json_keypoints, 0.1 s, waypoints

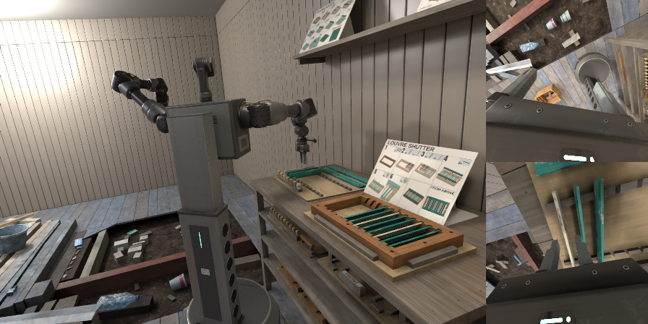R 628 -339 88, -1 1 -100, -80 -60 1, 30. L 336 494 397, 0 0 -100, 0 -100 0, 110. Base. Camera -1145 -688 560, 89 39 -24, 38 -92 -11
{"right": {"points": [629.2, -339.2, 208.4, 647.8, -323.6, 88.3, 607.9, -353.6, 88.6]}, "left": {"points": [336.3, 493.9, 516.9, 336.2, 428.8, 397.0, 336.2, 558.8, 396.9]}, "base": [0.0, 0.0, 0.000]}

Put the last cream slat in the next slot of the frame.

{"right": {"points": [632.4, -337.6, 199.3, 651.4, -322.2, 79.2, 611.7, -352.4, 79.4]}, "left": {"points": [335.4, 492.6, 517.7, 335.4, 427.6, 397.7, 335.3, 557.6, 397.7]}}
